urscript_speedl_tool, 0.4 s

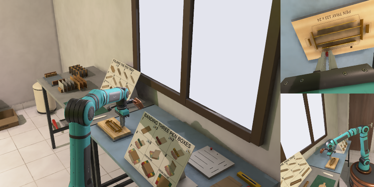R -139 1062 1760, 0 100 0, -56 0 83, 9. Base. Camera 1115, -1 43 90, 100 2 0

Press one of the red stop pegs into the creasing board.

speedl(in_tool([0.001, -0.003, 0.018, 0.00, 0.00, 0.00]), a=5)
rq_move(254)
set_base([0.000, 0.000, 0.000])
